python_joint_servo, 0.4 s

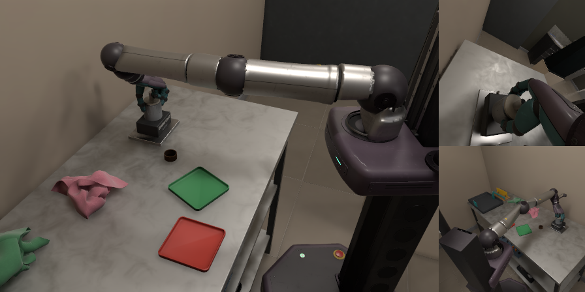R joints 10 89 -74 15 39 101 111, 651 -297 107, 0 -1 -100, -75 -66 1, 51, tips 15 12 124, 24 78 125, 7 79 126, -10 42 56, -22 42 51. Torso joints 730. Base. Camera 483 784 766, -4 -79 -61, -100 4 2
arm.servo_j([0.178, 1.548, -1.291, 0.262, 0.688, 1.768, 1.943])
arm.gripper.move(0.051)
arm.move_thumb(0.015, 0.012, 0.124)
arm.move_index(0.024, 0.078, 0.125)
arm.move_middle(0.007, 0.079, 0.126)
arm.move_ring(-0.010, 0.042, 0.056)
arm.move_little(-0.022, 0.042, 0.051)
torso.move(0.730)
base.move(0.000, 0.000, 0.000)

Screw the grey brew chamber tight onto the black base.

arm.servo_j([0.184, 1.550, -1.290, 0.250, 0.688, 1.773, 1.945])
arm.gripper.move(0.036)
arm.move_thumb(0.014, 0.032, 0.121)
arm.move_index(0.023, 0.065, 0.124)
arm.move_middle(0.006, 0.066, 0.122)
arm.move_ring(-0.010, 0.043, 0.056)
arm.move_little(-0.021, 0.041, 0.051)
